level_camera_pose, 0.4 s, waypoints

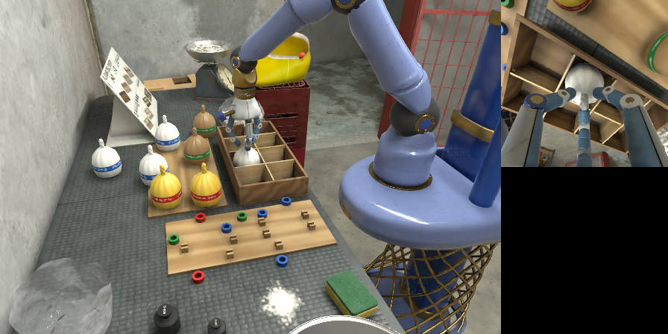R -20 511 950, 0 100 0, -24 0 97, 31, tips 0 -23 147, 20 11 147, -21 12 146. Base. Camera 632, -1 53 85, 100 1 0
R495628487500600500476500597031t500500500i500500500m500500500 B500500500

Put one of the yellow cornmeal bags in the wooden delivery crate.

R495627487500600500476500597031
